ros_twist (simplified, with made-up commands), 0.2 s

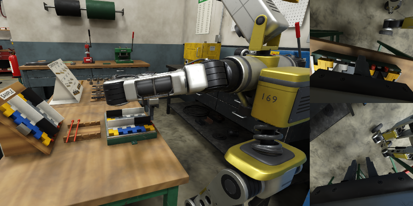R 291 -215 153, 0 0 -100, -91 41 0, 28. L 376 274 40, -1 -1 -100, -99 14 0, 0. Base. Camera -355 612 412, 85 -41 -34, -43 -90 2

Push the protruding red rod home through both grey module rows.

right_twist: {linear: {x: 0.000, y: 0.000, z: 0.000}, angular: {x: 0.00, y: 0.00, z: 0.00}}
right_gripper: {position: 0.028}
left_twist: {linear: {x: -0.002, y: -0.017, z: 0.025}, angular: {x: 0.02, y: -0.04, z: 0.00}}
left_gripper: {position: 0.000}
cmd_vel: {linear: {x: 0.000, y: 0.000}, angular: {z: 0.00}}
